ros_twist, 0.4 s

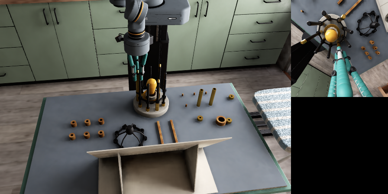R 430 -64 178, 1 1 -100, 99 12 1, 15. Base. Camera 1279 -61 863, -72 3 -69, 3 100 1

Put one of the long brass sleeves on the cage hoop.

twist: {linear: {x: 0.000, y: 0.000, z: -0.001}, angular: {x: 0.00, y: 0.00, z: 0.00}}
gripper: {position: 0.030}
cmd_vel: {linear: {x: 0.000, y: 0.000}, angular: {z: 0.000}}
